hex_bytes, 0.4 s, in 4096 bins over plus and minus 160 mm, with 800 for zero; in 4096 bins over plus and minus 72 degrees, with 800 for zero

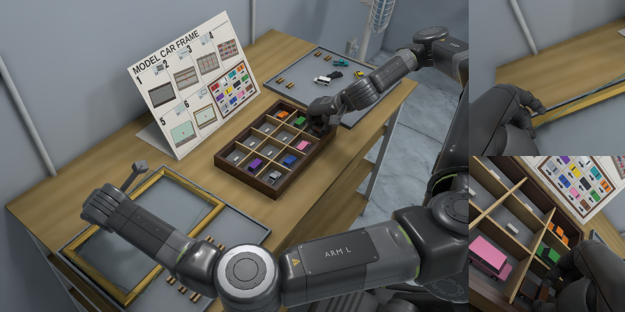R 243 833 940, 6 99 13, -78 -3 62, 5, tips 15 34 124, 16 62 125, 6 45 63, -10 43 55, -22 42 51. L -281 773 580, 18 95 26, 82 0 -57, 55, tips 15 1 124, 15 -94 125, 6 -44 74, -10 -40 66, -22 -39 60. Base. Camera 868, -1 71 71, 100 1 0

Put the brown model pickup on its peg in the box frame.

7FF80481A800800800FFF8008008008008008008008008008008008008008008008008008008008008006DF800800800800800800800800800800800800800800800800800800
